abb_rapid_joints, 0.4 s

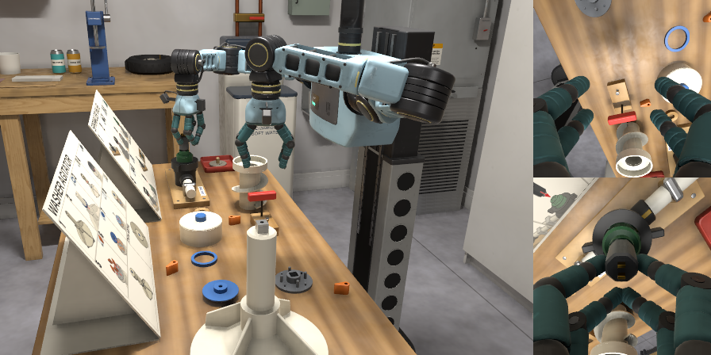R joints 91 33 -84 96 -88 96 14, 479 -106 157, 0 0 -100, -66 -76 0, 21, tips 18 -19 130, 19 18 130, -19 5 129, -19 -5 130. L joints 144 75 -125 123 -70 97 31, 370 300 229, 0 -1 -100, 97 -25 0, 59, tips 19 38 131, 19 -38 131, -19 -38 131, -19 38 131. Torso joints 628. Base. Camera 636 1230 568, -26 -89 -37, -96 27 2
T_ROB_R: MoveAbsJ [91.0,33.1,-84.0,95.8,-88.5,96.5,13.8], vmax, fine, tool0;
T_ROB_R: g_MoveTo 20.6;
T_ROB_R: Set_thumb [18.1,-18.6,130.5];
T_ROB_R: Set_index [18.6,18.2,130.3];
T_ROB_R: Set_middle [-18.6,4.9,129.4];
T_ROB_R: Set_ring [-18.6,-4.6,129.5];
T_ROB_L: MoveAbsJ [143.7,75.2,-125.3,123.4,-70.2,97.4,30.8], vmax, fine, tool0;
T_ROB_L: g_MoveTo 59.1;
T_ROB_L: Set_thumb [18.6,37.6,131.0];
T_ROB_L: Set_index [18.6,-37.8,131.3];
T_ROB_L: Set_middle [-18.6,-37.7,131.3];
T_ROB_L: Set_ring [-18.6,37.5,131.2];
Set_torso [628.1];
Set_base [0.0,0.0,0.0];

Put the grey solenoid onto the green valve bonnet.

T_ROB_R: MoveAbsJ [93.5,31.7,-86.1,93.7,-86.7,95.5,33.3], vmax, fine, tool0;
T_ROB_R: g_MoveTo 5.8;
T_ROB_R: Set_thumb [18.4,6.1,119.5];
T_ROB_R: Set_index [16.6,-20.8,105.3];
T_ROB_R: Set_middle [-18.6,-27.9,104.5];
T_ROB_R: Set_ring [-18.6,28.2,104.6];
T_ROB_L: MoveAbsJ [144.1,74.7,-124.9,122.7,-69.4,98.0,30.7], vmax, fine, tool0;
T_ROB_L: g_MoveTo 59.6;
T_ROB_L: Set_thumb [18.5,37.5,131.0];
T_ROB_L: Set_index [18.6,-37.5,131.3];
T_ROB_L: Set_middle [-18.6,-37.5,131.3];
T_ROB_L: Set_ring [-18.6,37.3,131.2];
Set_torso [621.9];
Set_base [0.0,0.1,0.0];
